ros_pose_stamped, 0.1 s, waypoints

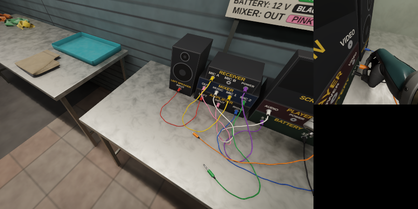R 392 -712 102, 42 -30 -86, -57 -82 0, 2, tips 17 33 107, 19 56 109, 7 45 62, -10 43 56, -22 42 51. Base. Camera 130 -11 648, 67 -3 -74, -5 -100 0
pose: {position: {x: 0.3917, y: -0.7119, z: 0.1023}, orientation: {x: 0.919, y: -0.290, z: 0.256, w: 0.081}}
gripper: {position: 0.0022}
thumb: {thumb_x: 0.0168, thumb_y: 0.0334, thumb_z: 0.1070}
index: {index_x: 0.0189, index_y: 0.0560, index_z: 0.1085}
middle: {middle_x: 0.0066, middle_y: 0.0452, middle_z: 0.0623}
ring: {ring_x: -0.0099, ring_y: 0.0430, ring_z: 0.0560}
little: {little_x: -0.0218, little_y: 0.0418, little_z: 0.0508}
base: {forward: 0.0000, left: 0.0000, turn_left: 0.000}

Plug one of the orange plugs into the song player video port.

pose: {position: {x: 0.3915, y: -0.7113, z: 0.1022}, orientation: {x: 0.919, y: -0.289, z: 0.255, w: 0.081}}
gripper: {position: 0.0007}
thumb: {thumb_x: 0.0179, thumb_y: 0.0416, thumb_z: 0.1029}
index: {index_x: 0.0205, index_y: 0.0464, index_z: 0.1029}
middle: {middle_x: 0.0066, middle_y: 0.0444, middle_z: 0.0629}
ring: {ring_x: -0.0101, ring_y: 0.0425, ring_z: 0.0558}
little: {little_x: -0.0211, little_y: 0.0411, little_z: 0.0516}
base: {forward: -0.0001, left: -0.0001, turn_left: -0.001}
